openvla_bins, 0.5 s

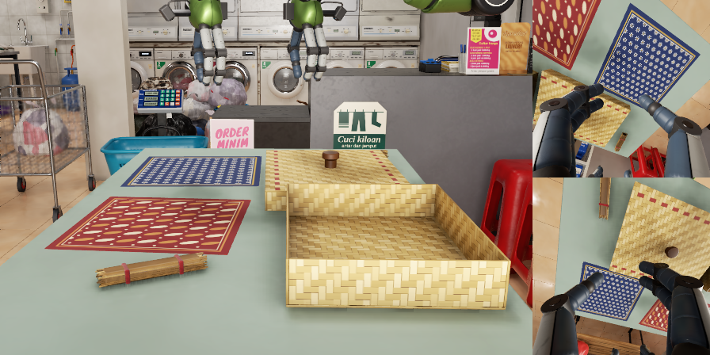R 78 -213 1167, 1 97 25, 39 23 -89, 49, tips 0 -34 146, 12 32 146, -12 32 146. L -112 -192 1089, 1 97 25, -39 -23 89, 49, tips 0 34 145, 12 -32 146, -12 -32 146. Base. Camera 1088, -1 -97 -25

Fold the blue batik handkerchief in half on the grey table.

128 128 127 128 128 128 99 128 128 128 128 128 128 128 128 128 128 128 127 128 128 128 98 128 128 128 128 128 128 128 128 128 171 236 90
